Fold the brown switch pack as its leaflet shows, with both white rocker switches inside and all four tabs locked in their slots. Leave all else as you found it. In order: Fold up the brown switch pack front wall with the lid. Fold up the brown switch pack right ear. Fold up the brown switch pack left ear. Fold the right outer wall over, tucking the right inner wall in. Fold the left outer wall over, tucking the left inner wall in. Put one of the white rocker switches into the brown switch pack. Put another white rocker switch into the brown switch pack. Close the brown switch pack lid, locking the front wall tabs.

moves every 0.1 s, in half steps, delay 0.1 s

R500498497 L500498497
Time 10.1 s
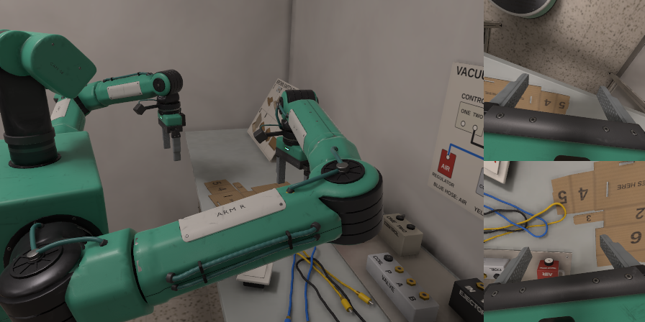C522 R531605457500600499458500591110e535562365 L445602520500600500458500591110e360567551

R500494497 L500494497
R497486497e500490503 L497486497e503486500
R497474497e500476503 L497474497e501474501
R497462497e500464503 L499462496e501462501
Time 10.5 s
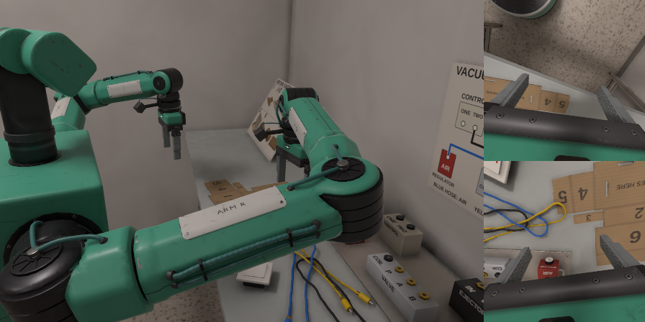C522 R531602457499600499458500591110e535559365 L445599520500600500458500591110e360565551

R500454497e500458503 L499452496e503454500
R500444497e499452504 L500444497e503448500
R500442497e499452504 L500442497e503448500
R497446497e499454504 L499446499e503452500
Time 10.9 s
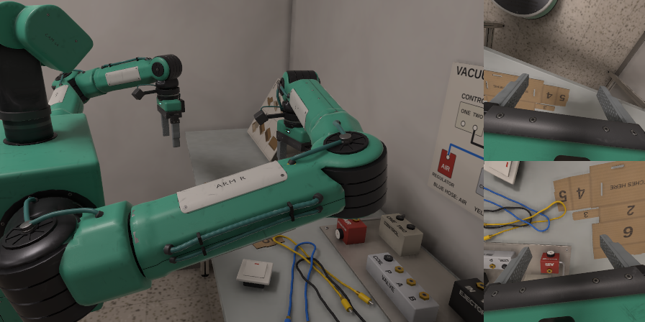C522 R532591457499600499458500591110e535549365 L445588520500600500458500591110e361555551

R497454497e500458503 L499452499e503454500
R500456497e500458503 L500454497e503454500
R500458497e500460503 L499458496e503456500
R499458496e500460503 L499458496e503458500
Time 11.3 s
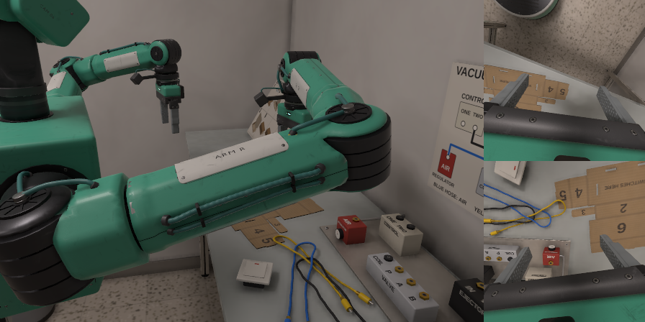C522 R532582457499600499458500591110e535539365 L445579520500600500458500591110e361545551

R497458497e500460503 L500458497e503458500
R500456497e500460503 L499456499e503456500
R500454497e500460503 L497456497e503454500
R499456496e500458503 L499456496e503454500
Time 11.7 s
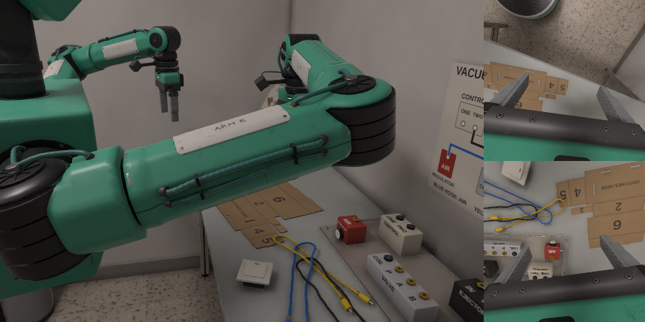C522 R532572457499600499458500591110e535530365 L445570520500600500458500591110e360536551

R497456497e500458503 L500454497e503456500
R500456497e500460503 L500454497e503456500
R500458497e500462503 L499458496e503456500
R499466496e500466503 L499466496e501460501
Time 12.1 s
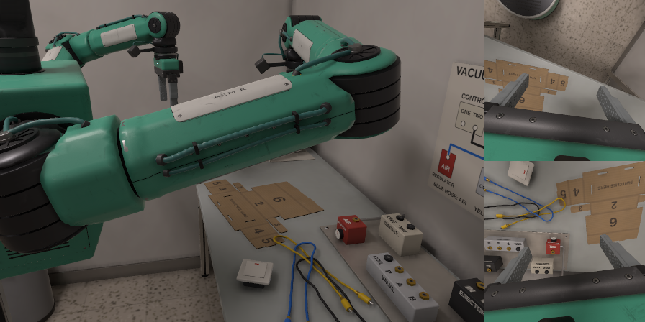C522 R532564457499600499458500591110e535521365 L445561520500600500458500591110e361527551

R497476497e501474501 L499476499e500470500
hold
hold
L499498496
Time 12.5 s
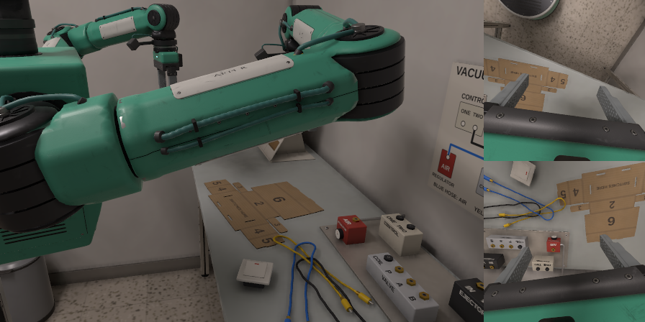C522 R531561457499600499458500591110e535518365 L445558520500600500458500591110e360524551

hold
hold
hold
B500507500
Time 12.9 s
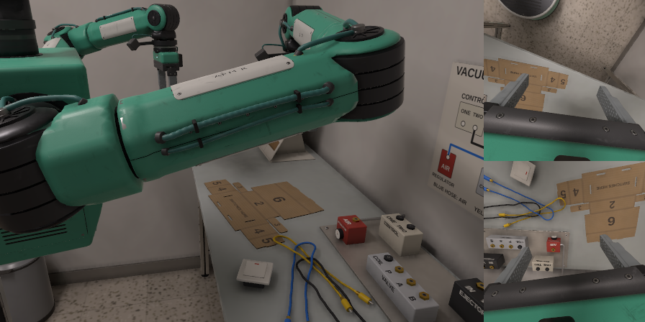C522 R531561457499600499458500591110e535518365 L445558520500600500458500591110e360524551

B500518500
B501531500
B501542501
B501551501
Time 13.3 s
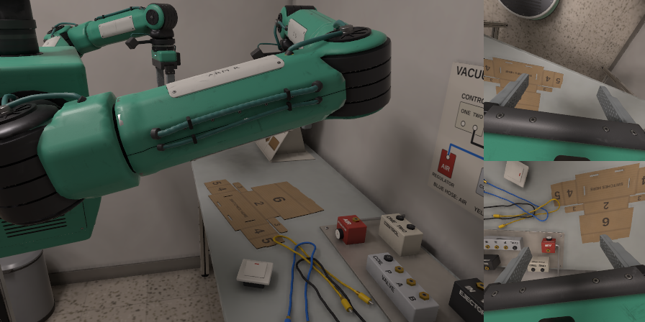C522 R527561468499600500458500591110e530518376 L441558530500600500457500591110e355524562

R496498504 B501557501
B502561501
B502560501
B501557501
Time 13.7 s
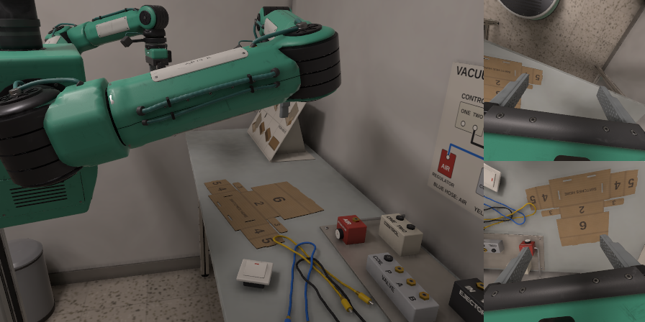C522 R516561492500600499458500591110e520518400 L430558554500600500457500590110e345524585

B501552501
B501544501
B501533500
B500521500
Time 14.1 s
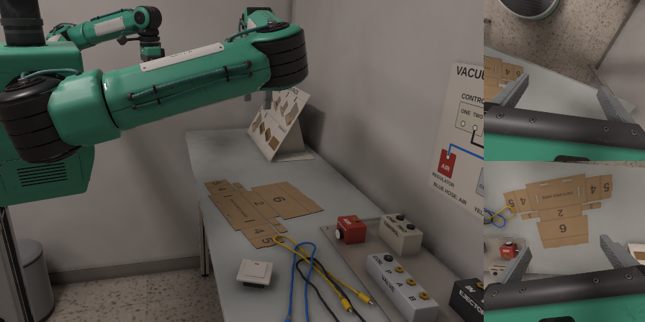C522 R508561510500600499458501591110e513518417 L422559572500600499457500590110e337523602

hold
hold
hold
hold
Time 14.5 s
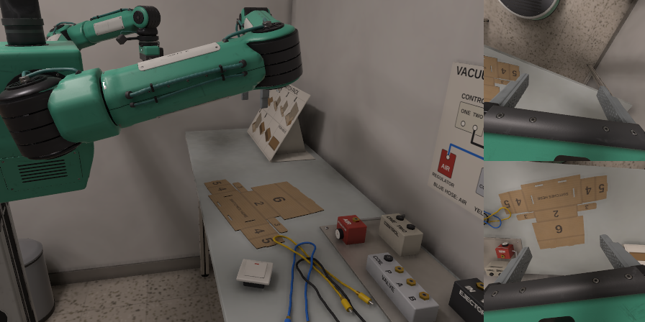C522 R508561510499600500458500591110e512518418 L421558572500600500457500590110e336523604

hold
hold
hold
hold
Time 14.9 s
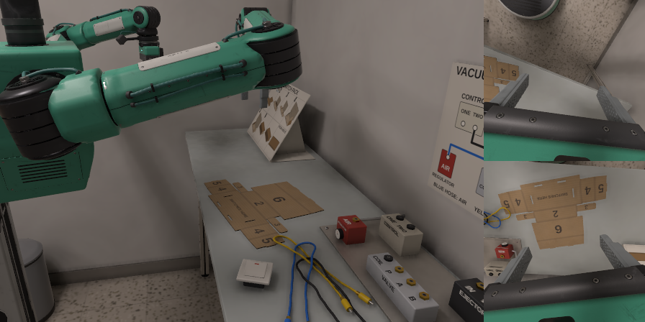C522 R508561512500600499458501591110e512518419 L421558574500600500457500590110e336524604

hold
hold
hold
E490504
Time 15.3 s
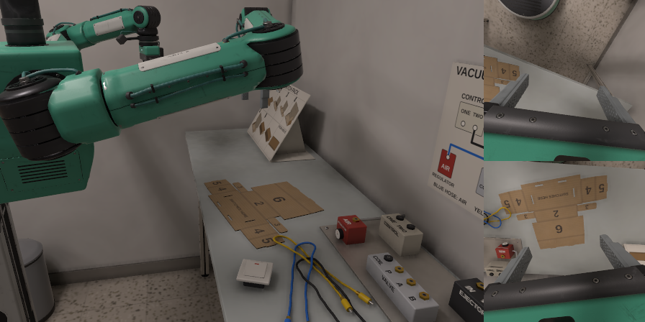C522 R508561511499600499458500591110e512518419 L421558573500600500457500590110e336524604

E465514
E434526
E413535
E412535
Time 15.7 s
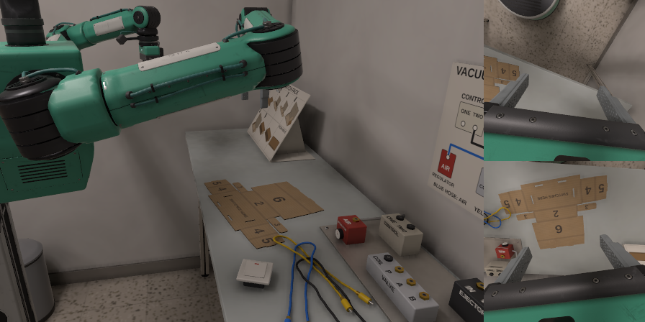C522 R508561511499600499458500591110e512518419 L421558573500600500457500590110e336524604

E435526
hold
hold
hold
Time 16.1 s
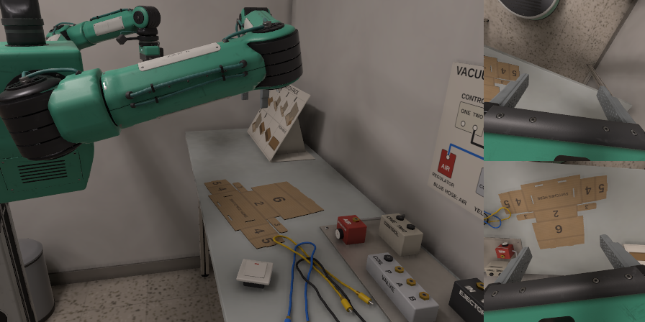C522 R508561511499600499458500591110e512518419 L421558573500600500457500590110e336524604

hold
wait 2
R506512496500512500500 L512514489500500500496
R512528496500522500500 L526532479501500498490
R520542498500530500500 L539544473
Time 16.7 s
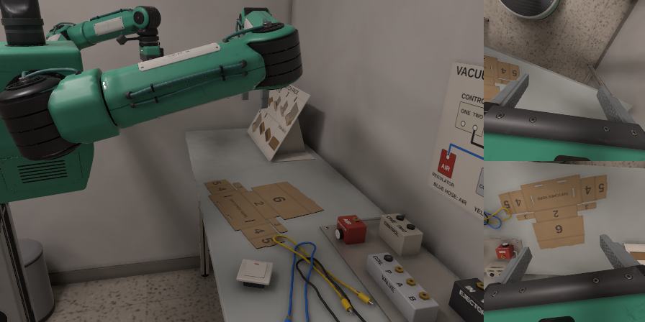C522 R509563511499600499463501593110e512519419 L423561572500600500457500590100e339522604

R522546497500536500500 L546550471501502498494
R522548497500538500500 L546552469501502498500
R520548498503538499497 L545552469501500496494e557486507
R520550498503538499500 L545554469501500496500
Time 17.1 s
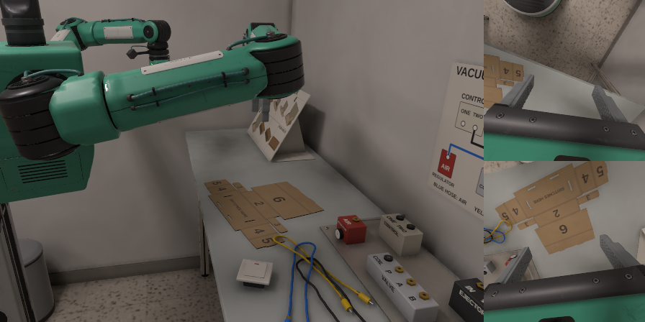C522 R513573511499600499488501599110e513524418 L432572566500600500458500591088e349517606

R520548496500538500500 L545554469501502496494
R522548497500538500500 L545552469
R522548497500538500500 L546552469501500496494
R520548496500538500500 L546552469
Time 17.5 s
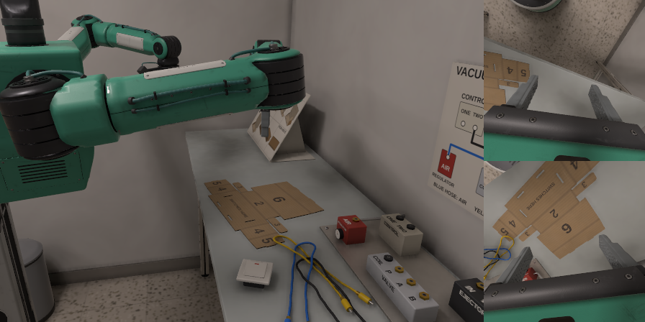C522 R518584511499600499516501599107e514529418 L442584560502600501459500591076e364514606

R520548498503538499497 L545552469499502496494
R522548499503538499500 L545552469e575496492
R520548496500538500497 L544552471501500496494
R520548496500538500500 L546554471
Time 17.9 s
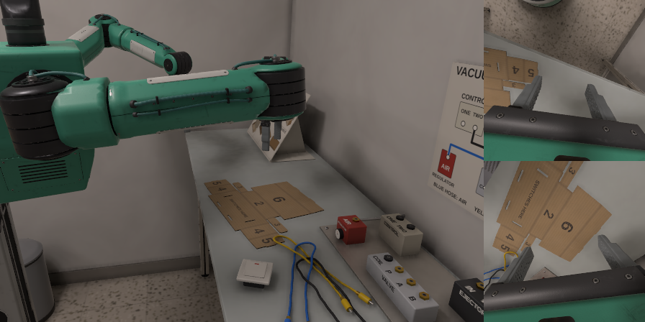C522 R523595511499600500544501590103e514535419 L452595554504600502459500591064e379513604

R522548499501538498500 L546554469501502498494
R520548498501538498500 L546552469501502496500
R520548498500538500500 L546552469501502496494
R520548496502536501500 L544552471e572518480
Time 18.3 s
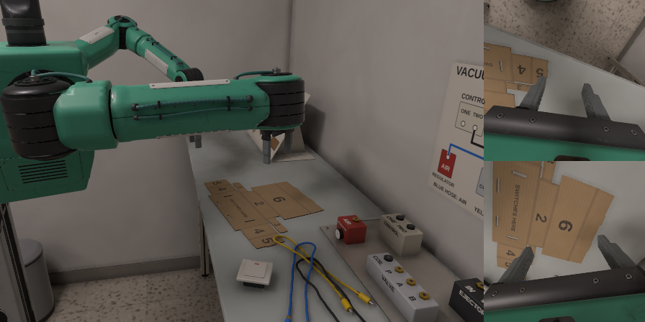C522 R527605511500600500567500574103e514540420 L462608548505600503460500592052e395517601

R522548499503538499497 L544552471501500496494e574520475
R522548499500538500500 L545552469e570524475
R520546498500536500500 L544552471501500498497e565530476
R518540498501532498500 L538544475499502497500e554530478
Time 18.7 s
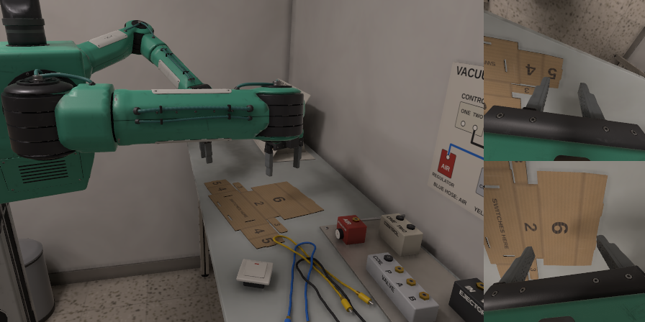C522 R532616512499600500585501552100e514546421 L472619542507600503460500592043e410521596

R514530496501524498500 L528532480
R505514498500512500500 L515516488501500498500
R499504497500504500500
L499498497501500498500
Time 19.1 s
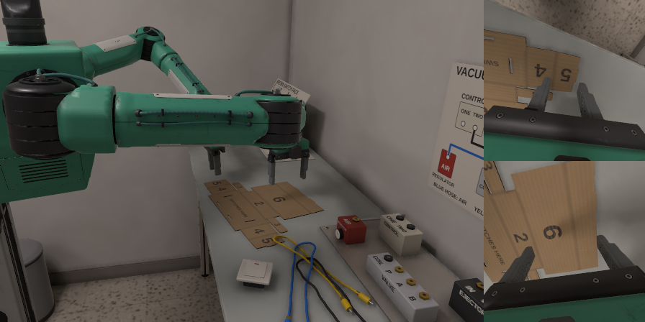C522 R535622511500600500592501539100e514548422 L477626539507600503461500592043e415524594

hold
L498498499
hold
hold
R497496497 L497496497
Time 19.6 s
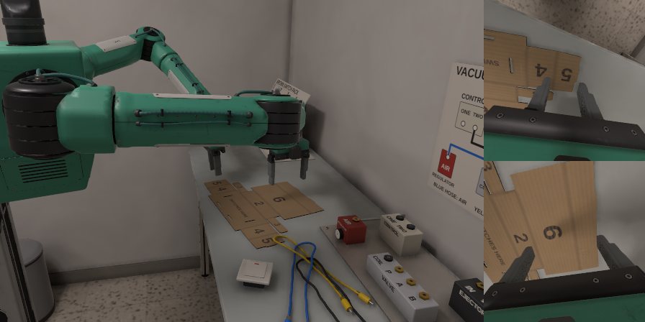C522 R535622511500600500592500539100e514548422 L477626539508600503461500592043e415524594

hold
R497496497
hold
hold
R499516496 L501524496
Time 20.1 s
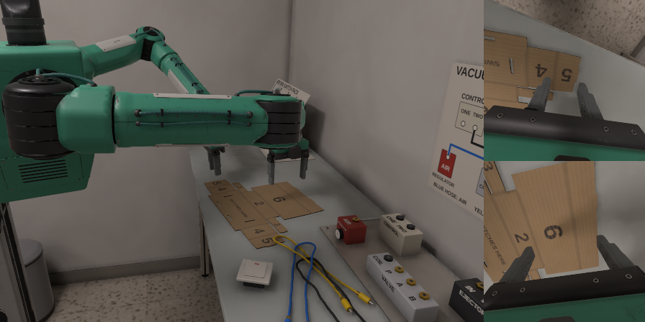C522 R534622511500600500592500539100e514548422 L477625539508600503461500592043e415524594

R501538492 L502550494
R504556489 L502560494
R504560489 L502552494500498500500
R501556492500498500500 L502532494
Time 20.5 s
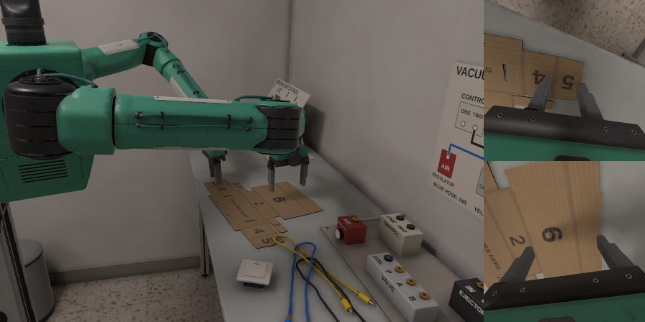C522 R535631510500600500592500539100e513554422 L478635538508600503461500592043e419531593

R497544497 L498512499e502518501
R496526511 L494512511e485528512
R493510527 L492512525e472526520
R488510540e485508543 L486512542e468516519
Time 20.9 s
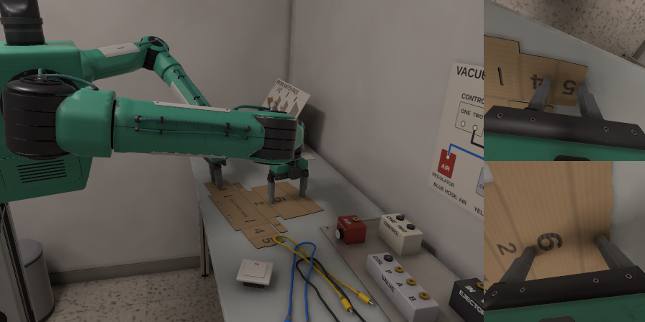C522 R535637510500600500592500540100e512557425 L478636539508600504460500592043e416534595

R483510549 L484512554e466506520
R482510553 L485512556
R482510551 L484512554
R503500499 L503500492
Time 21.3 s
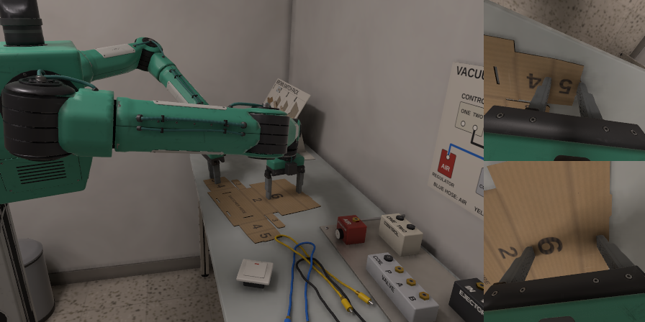C522 R533637517500600500592500540101e510557431 L475636548508600503460500592041e409534599

R503500499500500500500
hold
hold
hold
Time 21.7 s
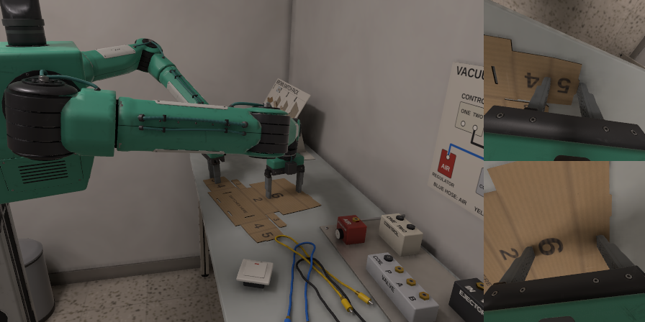C522 R533637518500600500592500540100e510557431 L476636546508600503460500592043e411535598

R497502497500500500510 L499476497
R497506497 L497454501e488472504
R494506504 L488452521e473470510
R489506513 L483466538
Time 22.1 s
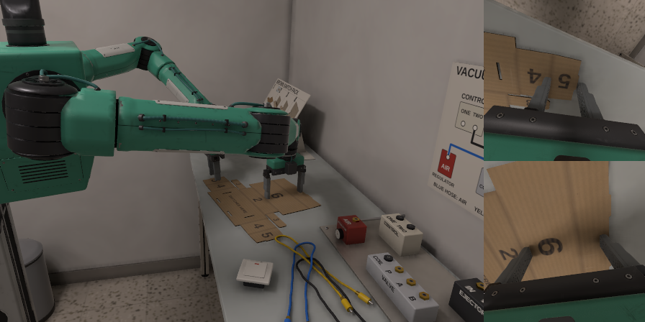C522 R533637518500600500592500540109e510557432 L476631547508600503460500592043e408530599

R484506522500502500500 L487484531
R484506528
R485506525500502500500 L498500499
R487502521
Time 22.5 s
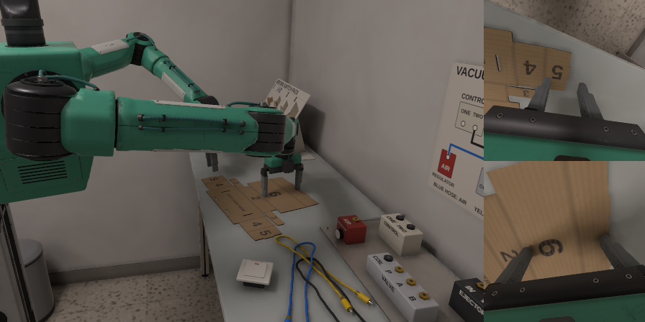C522 R531637523500600499592500539110e507557436 L474628552508600503460500592043e404529600

R492482512
R496460505
R516444497499498504500
R527446495497494508500
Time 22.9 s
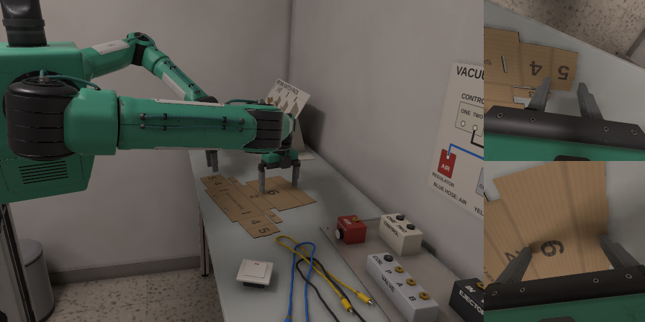C522 R530632525499600499592501539110e507554438 L474628553508600503460500592043e404529601

R529456495497492509500
R522468497497494508500
R513480498
hold
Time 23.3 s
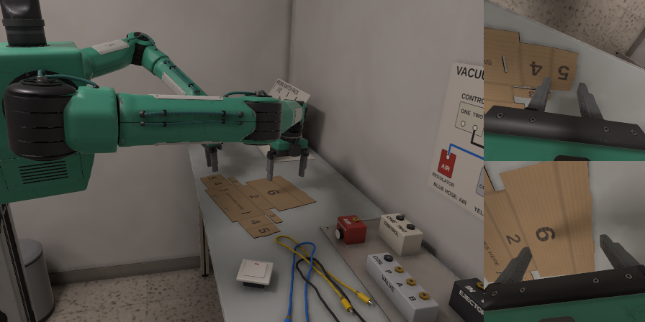C522 R536624525493600497590507543110e506552441 L474628552508600503460500592043e404529601

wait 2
R499498496
hold
R499498496
R500498494 L499498496
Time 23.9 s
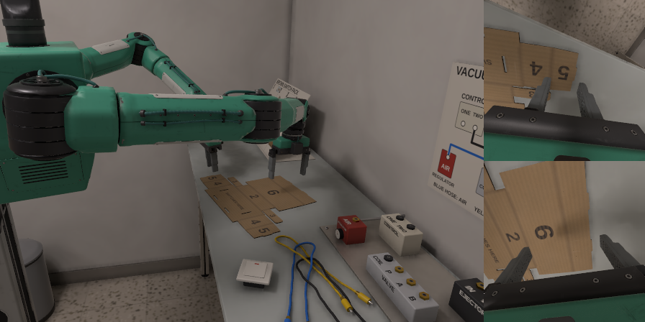C522 R536624525494600497590507543110e506552441 L474628552508600503460500592043e404529600

hold
hold
hold
R498518493500498500500 L499522485501496498500
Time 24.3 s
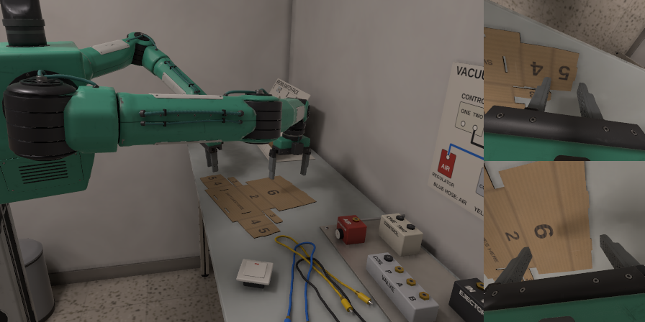C522 R537624525494600497590507543110e506552440 L474628552508600503460500592043e404529600

R499540489500496500500 L497546472501494498500
R500552487500496500500 L498554476502496501500
R499550489502496501500 L499544489
R498542493 L499524497
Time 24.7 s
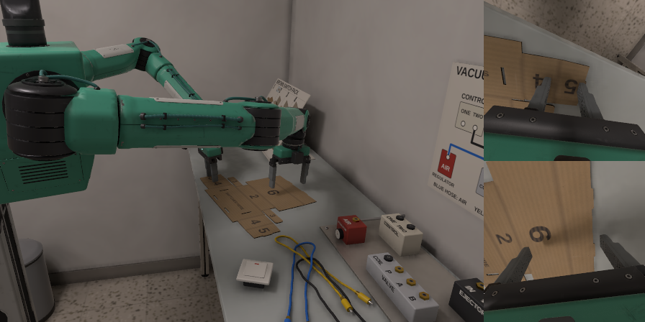C522 R537634523493600497589508545110e506557440 L474636548508600504457499590043e409534599

R498482499500500500500 L499502497
hold
hold
hold
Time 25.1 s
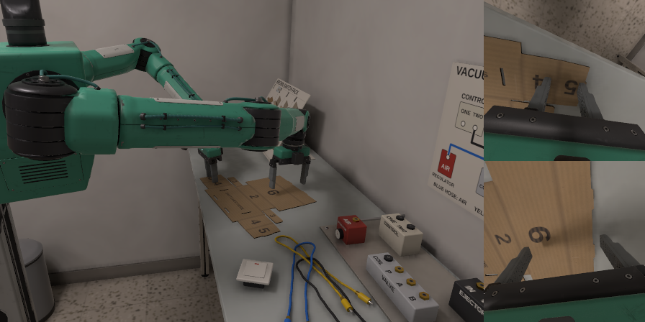C522 R536632523493600496589508545110e506556440 L473636548508600504457500590043e409534599

hold
R497512497501500498500 L499502497
R496524499 L499506497
R498526499 L499510497
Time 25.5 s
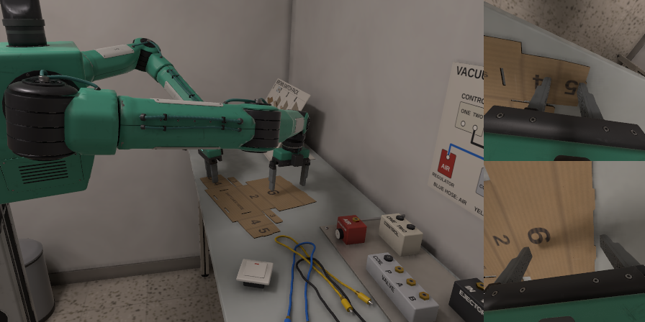C522 R536635523494600497589507545110e505557441 L474636548508600504457500590043e409534599

R499522497 L499512497
R492514493
R485504488
R485498488503500503500
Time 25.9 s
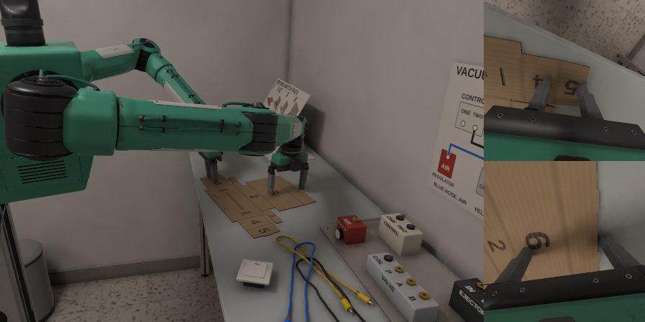C522 R535637523495600497589505545110e506559440 L474636548508600504457499590043e409534599

R488490492508500507500
R489480496516500510500 L498512499
R489470496521500512500
R484458497522500510500
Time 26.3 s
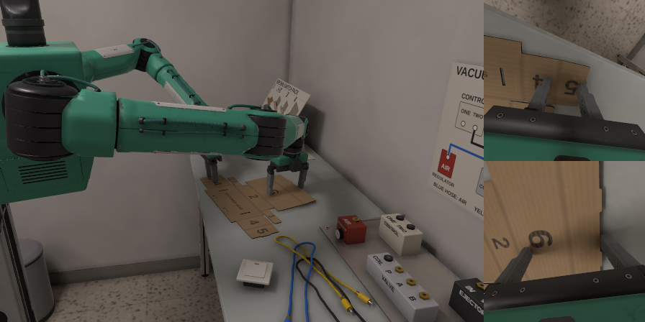C522 R534634522491599508589505545110e509558431 L474636548508600504458499591043e409534599

R480450495519502506490
R474438495508506501500
R461430495496508494488
R451422489482502490500
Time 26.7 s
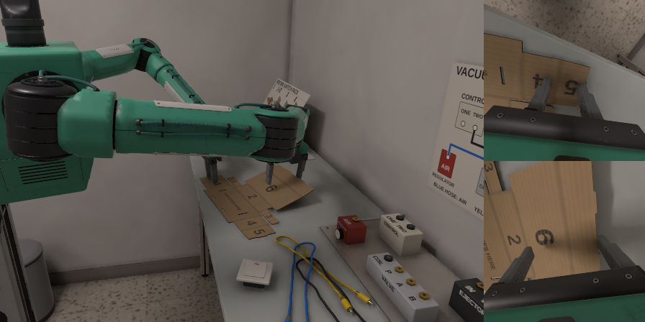C522 R532621520493599515592500540093e513552423 L473636548507600504458499591042e409534599

R440428484477496488477
R447440475481496489500
R449460470487496495475
R457484470492498499500
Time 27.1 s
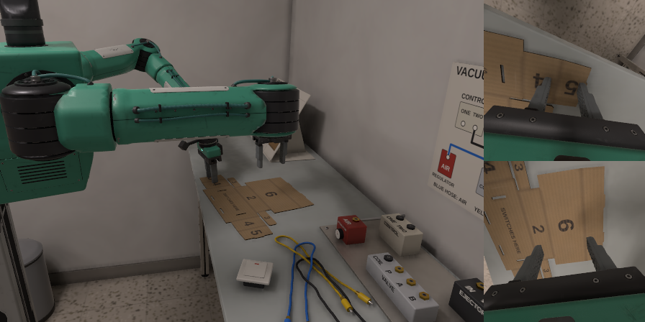C522 R520609516500600501591499542049e514542423 L473636548508600504458500591043e409535599

R467508478496500499467
R485546488
R501576496
R504558499
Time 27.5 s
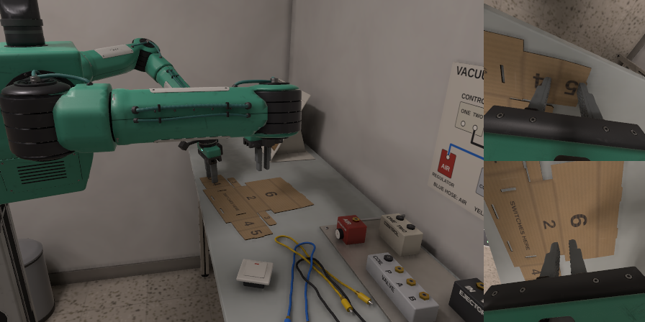C522 R516618513501600500591499542016e514546422 L473636548508600504458500591043e409535599

R502520501
L500512500
R499498497502500501484
hold
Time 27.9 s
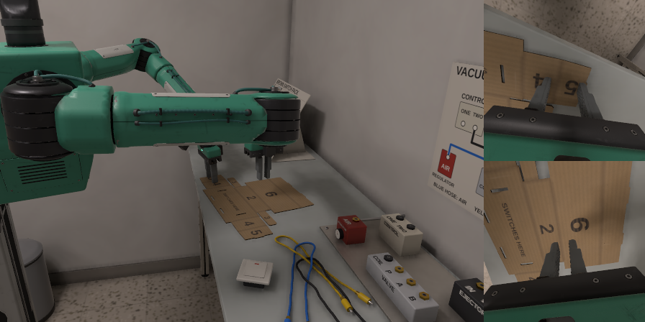C522 R516621513501600500591499542015e514547422 L473636548508600504458500591043e409535599

R501500498
hold
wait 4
R499500502
hold
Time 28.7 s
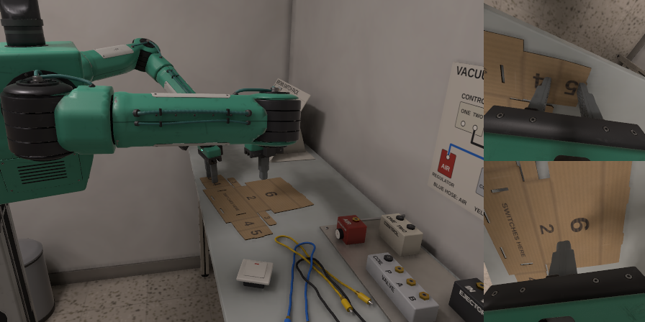C522 R516621513501600500591499542000e514547422 L473636548508600504458500591043e409535599

hold
R500498500
hold
R502500501500500500540
R516506503499500502540
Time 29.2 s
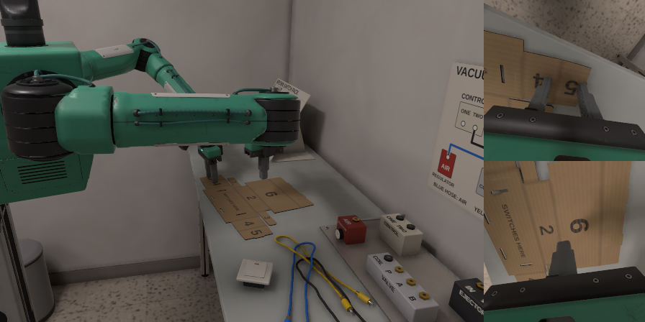C522 R516621514501600500591499542000e514547422 L473636548508600504458500591043e409535599

R535512510499500504540
R550518515498502506540
R559522518498502506540
R563522520498502506540
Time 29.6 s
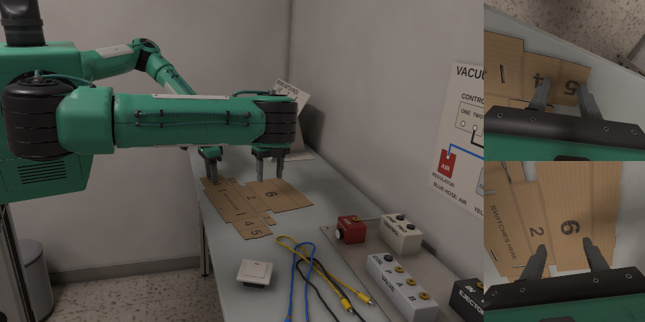C522 R524624516497600499591503542079e512551428 L473636548508600504458500591043e409535599

R561522521498502506522
R538530513
R514536503
R501538498
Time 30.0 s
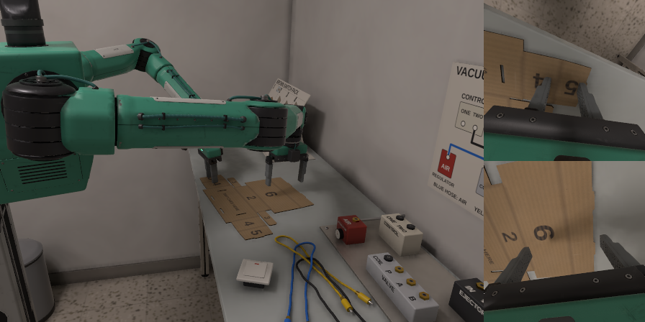C522 R535630520494600498591507541110e508555435 L473636548508600504458500591043e409535599

R499534497
R501526498500500500500
R499522497
R491512495
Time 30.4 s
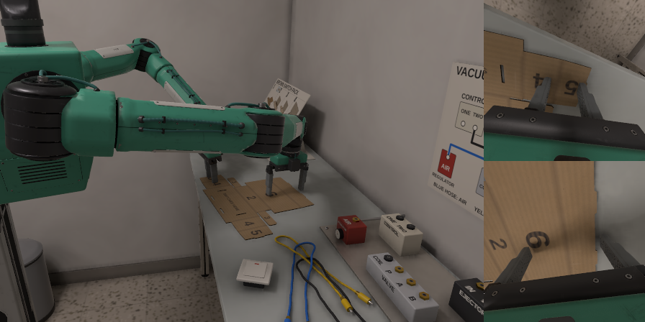C522 R534637520494600497591507541110e507559436 L473636548508600504458500591043e409535599

R482506492
R484500492503500503500
R487492494506500506500
R491484497518502510500
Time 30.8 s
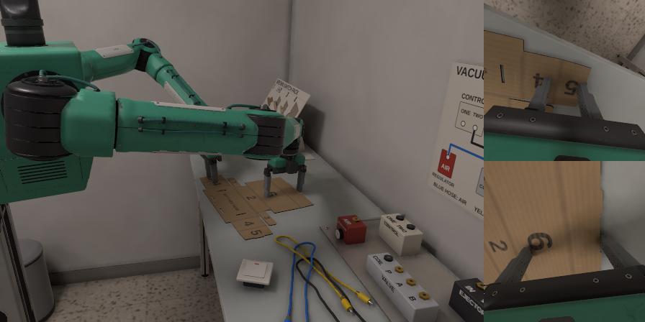C522 R533637519495600500591505541110e509559432 L473636548508600504458500591043e409535599

R490480499527502514500
R490476499530502519500
R489474501528504522500
R489476502516508522500
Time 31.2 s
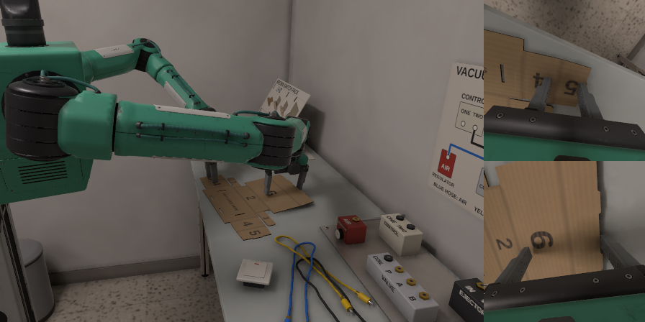C522 R532633519485597518592507539110e512561421 L473636548508600504458500591043e409535599

R488478504504512520500
R487478506497512516500
R487480506495512515500
R487480506492510516500
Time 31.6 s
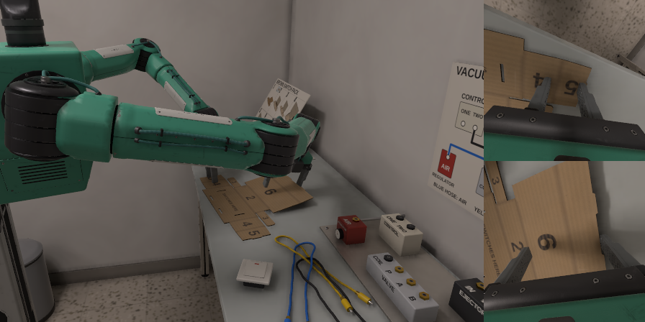C522 R531628519476594522594517531110e512561421 L473636548508600504458500591043e409535599

R488478504490506518500
R486474504487504519500
R486472504485502518500
R480464502480498516500
